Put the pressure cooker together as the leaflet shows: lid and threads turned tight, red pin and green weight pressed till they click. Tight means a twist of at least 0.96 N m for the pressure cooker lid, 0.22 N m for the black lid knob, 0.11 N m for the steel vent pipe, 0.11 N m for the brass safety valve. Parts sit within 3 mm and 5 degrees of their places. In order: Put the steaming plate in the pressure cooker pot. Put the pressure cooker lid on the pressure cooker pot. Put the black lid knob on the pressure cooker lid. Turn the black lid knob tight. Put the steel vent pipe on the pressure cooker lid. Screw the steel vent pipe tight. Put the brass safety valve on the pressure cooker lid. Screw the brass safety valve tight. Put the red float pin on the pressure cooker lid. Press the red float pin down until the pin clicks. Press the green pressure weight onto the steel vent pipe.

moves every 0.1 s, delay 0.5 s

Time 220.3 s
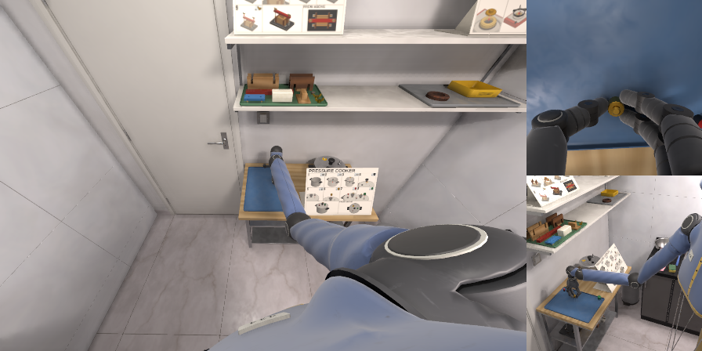C545 R519735467500600500513500599014t500481676i515516677m485519678e537668339 E474544

Rt500505498i500497499m500494498
Rt500506498i500497499
Rt500507498
hold
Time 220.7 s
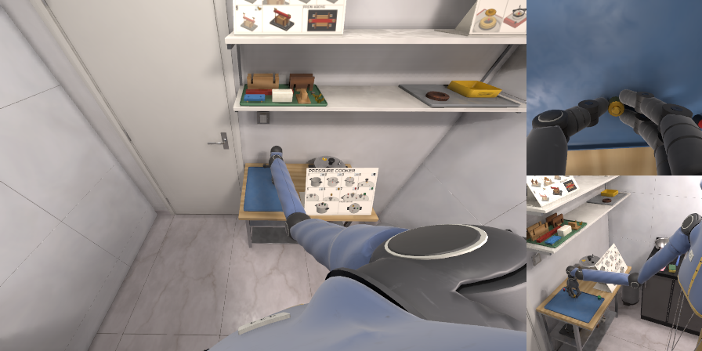C545 R519735467500600500513500599014t500481676i515516677m485518678e536668339 E474544

Rm500494498
hold
R500494499
R500485499
R500473498
R501462498
R509459500502500500500
R522463505505500500500
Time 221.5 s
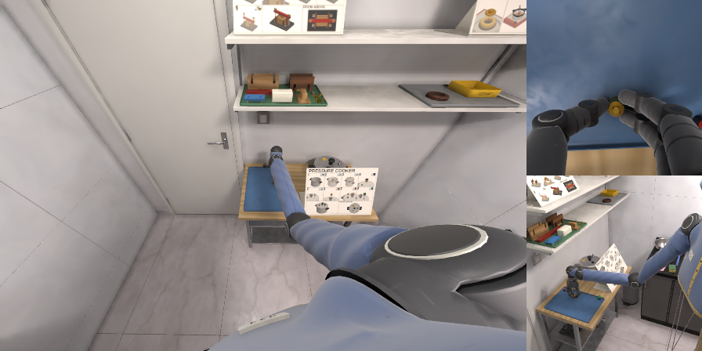C545 R519735467500600500513500599013t500481676i515515677m485518678e536668339 E474544

R534470508508500500500
R543475510510501500500
R547478511510501500500
R547479511509500499500i500496498
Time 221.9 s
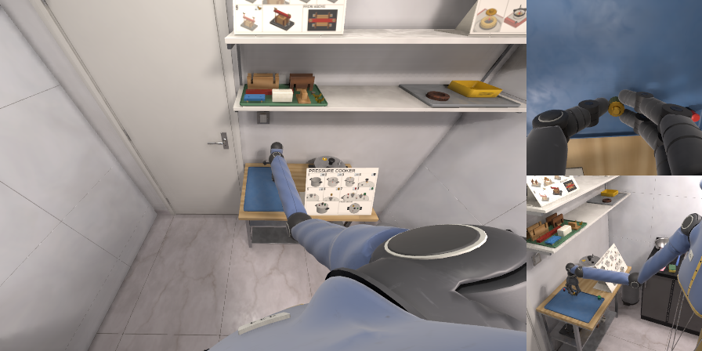C545 R520724467500600501513499599013t500481676i515515677m485518678e539668338 E474544

R547479512508500499500
R547480511506501500500
R548479512505501500500
R547480512
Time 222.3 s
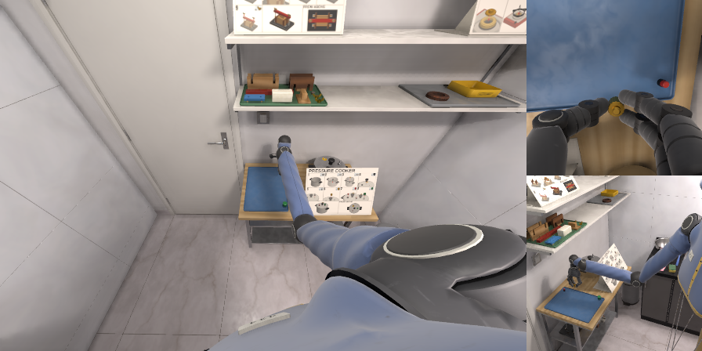C545 R535712471500599513513487598013t500481676i515515677m485518678e546670336 E474544

R549480512500501499500
R549481512498501499500
R549480513496501500500
R548482512494501500500
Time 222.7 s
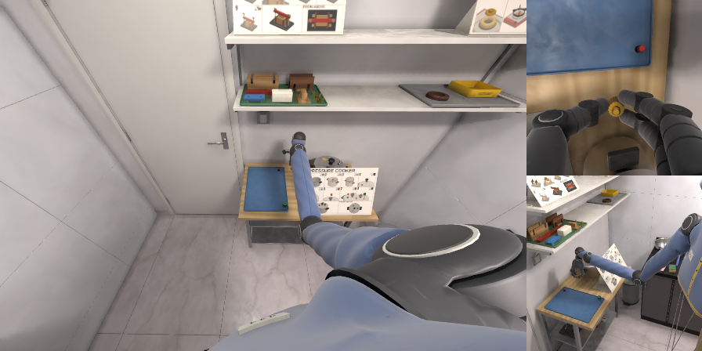C545 R555704477500597523514477596013t500481676i515515676m485518678e552670337 E474544

R548481512493501500500
R547482511492500500500
R543483510491500500500
R537485509492501499500
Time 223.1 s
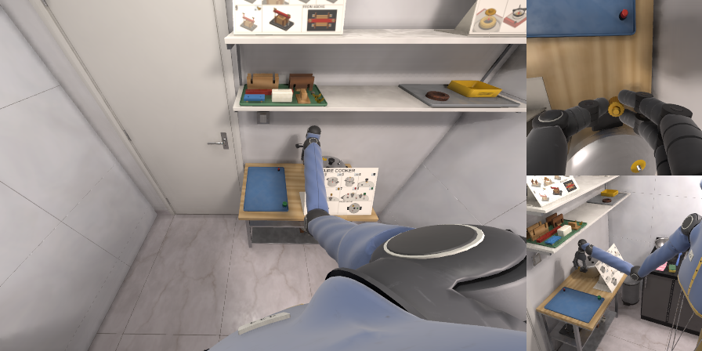C545 R576697483500598522515478596013t500481676i515514676m485518678e559662345 E474544

R530487507493501499500
R524489505495500500500
R515492502497500500500
R506495499
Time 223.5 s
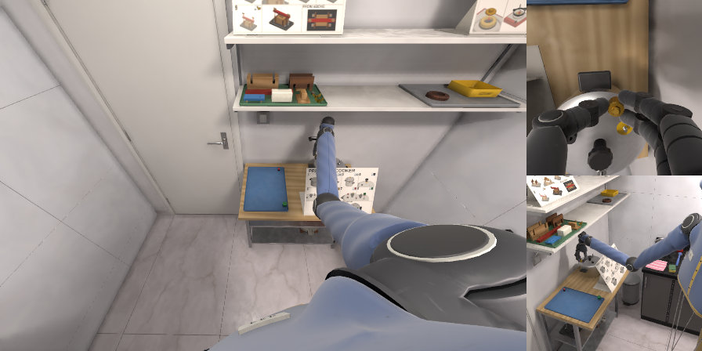C545 R595691489500599511515489598013t500481676i515515676m485518678e570648358 E474544

hold
hold
hold
hold
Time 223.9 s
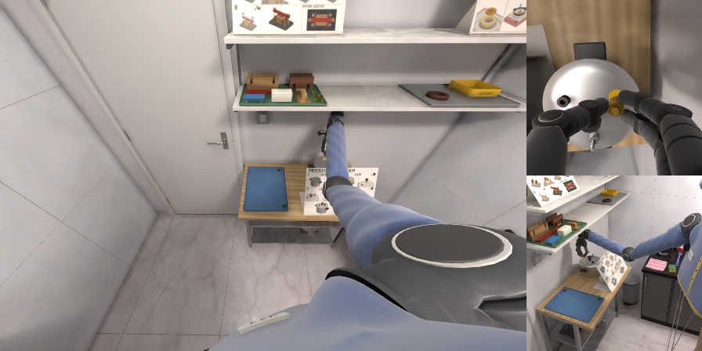C545 R607687492500600501516499599013t500481676i515515676m485518678e576637365 E474544

R499498499
hold
R499498499
hold
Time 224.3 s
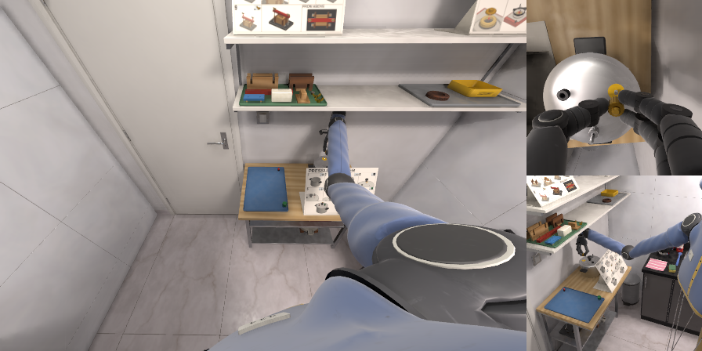C545 R608687492500600500516499599013t500481676i515515676m485518678e576637366 E474544

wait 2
R499506499
R499514499
R499517499
R499514499500500500500
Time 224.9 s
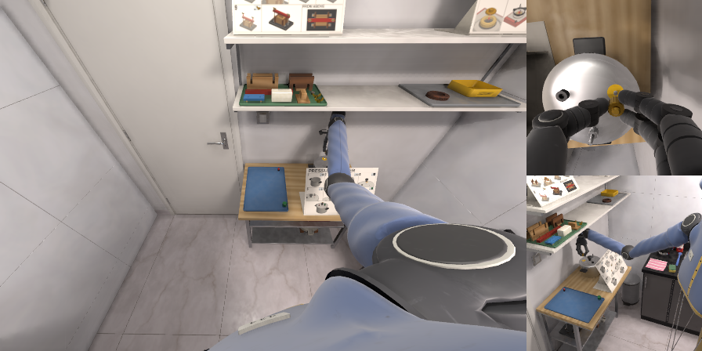C545 R608687492500600500516499599013t500481676i515515676m485518678e576636366 E474544

R499511499
R500506499
R500502498
hold
